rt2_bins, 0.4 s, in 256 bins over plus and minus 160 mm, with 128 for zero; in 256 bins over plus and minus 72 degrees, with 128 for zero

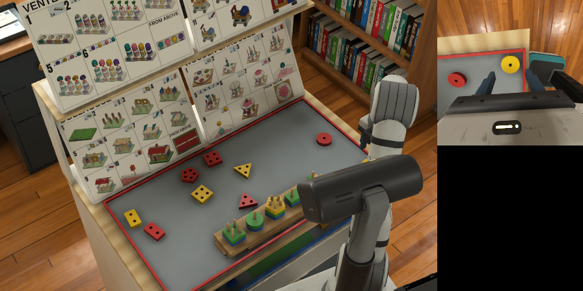R 457 -305 920, 0 1 -100, -98 -21 0, 66. Base. Camera -503 559 2299, 63 -24 -74, -38 -92 -3

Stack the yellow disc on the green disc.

0 129 126 121 128 128 128 103 128 128 128
